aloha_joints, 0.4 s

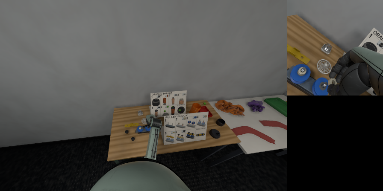R joints 18 4 103 13 -71 -20, 587 -96 134, 1 0 -100, 100 4 1, 14, tips 20 40 148, 30 73 149, 8 73 149, -13 52 67. Torso joints 841. Base. Head -5 43. Camera 113 -7 976, 72 -6 -69, -8 -100 0
[0.306, 0.062, 1.797, 0.221, -1.240, -0.349, 0.12, 0.020, 0.040, 0.148, 0.030, 0.073, 0.149, 0.008, 0.073, 0.149, -0.013, 0.052, 0.067, 0.841, 0.000, 0.000, 0.000, -0.080, 0.758]

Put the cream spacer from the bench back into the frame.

[0.297, 0.067, 1.726, 0.225, -1.168, -0.355, 0.00, 0.021, 0.049, 0.145, 0.029, 0.067, 0.148, 0.008, 0.069, 0.147, -0.013, 0.052, 0.067, 0.841, 0.000, 0.000, 0.000, -0.080, 0.759]
